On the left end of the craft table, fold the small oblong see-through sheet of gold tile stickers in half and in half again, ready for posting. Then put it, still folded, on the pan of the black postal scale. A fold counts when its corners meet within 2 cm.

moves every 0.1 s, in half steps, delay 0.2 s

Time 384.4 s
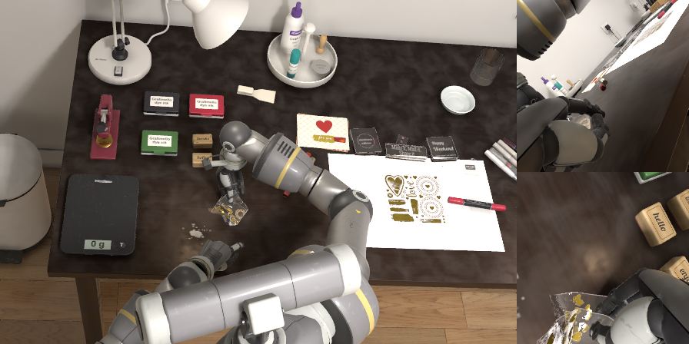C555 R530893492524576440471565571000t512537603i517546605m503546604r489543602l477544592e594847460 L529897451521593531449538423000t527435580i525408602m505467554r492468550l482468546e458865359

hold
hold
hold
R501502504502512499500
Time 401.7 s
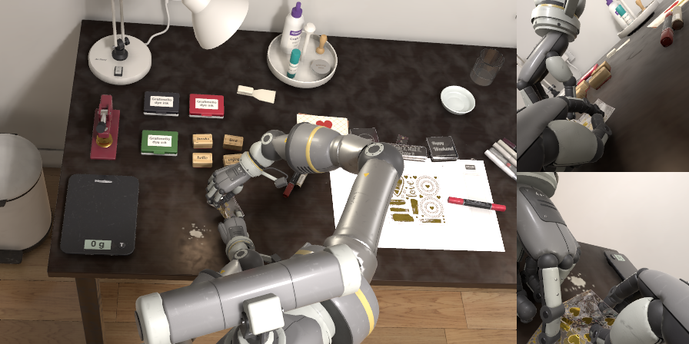C555 R525891489483598491414481452000t513536601i518547604m503550604r489546602l477548592e603811468 L535903474493594534518535408000t527435580i524408602m505467554r492468550l482468546e490867376

R498498501t500494502i500503501m500502501r500505500l500505500
Rt499489502i500507501m500504501r500507500l499508500 Li499504502
R501502497t500492502i500505501m500502501l500506500
R504502492500494500500t500492501i500506500m500504500r500506500l501506500
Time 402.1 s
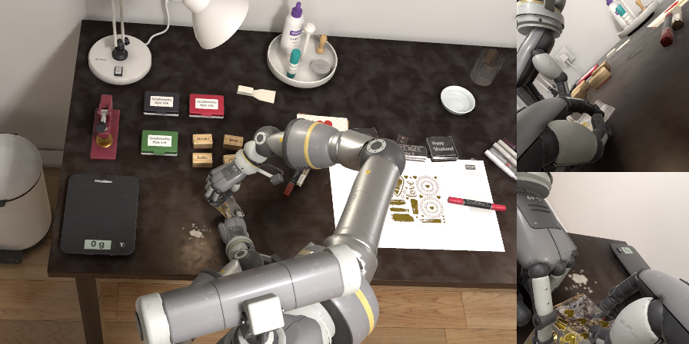C555 R525891489488599493413486452005t513532603i518549604m503551605r489549602l476551592e602809468 L535903474494594534518535408000t527435580i524408602m505467554r492468550l482468546e490867376

R507500489500488500500i500504500m500503500 Li500504502
R508500487500484500500
R507500485500484500500t500499500i500501500
R507502485500484500500 Li500503501
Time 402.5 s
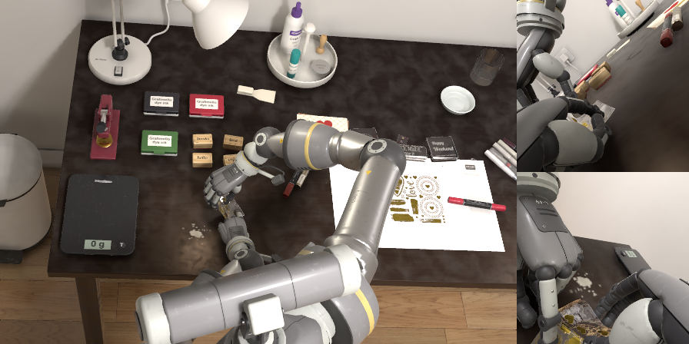C555 R526891487489599492416486447019t513523604i518556605m503555605r489556602l477558592e603809468 L535903474494594534518535408000t527435580i524408602m505467554r492468550l482468546e490867376

R507502489500486500500t500501500m500499500r500499500l500499500 Li500504501
R506502492t500503500m500499500r500497500l500497500
R502500495t500507499i500498500r500495500l500495500
Rt500500501r500500499l500500499
